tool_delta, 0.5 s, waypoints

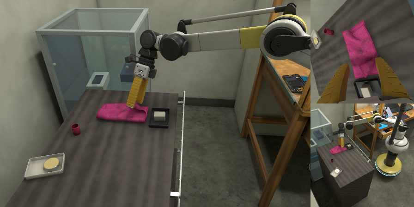R -97 551 772, -30 89 -35, 24 42 87, 81. Camera 594, -1 58 82, 100 2 0

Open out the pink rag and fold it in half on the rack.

R501503500479479451499
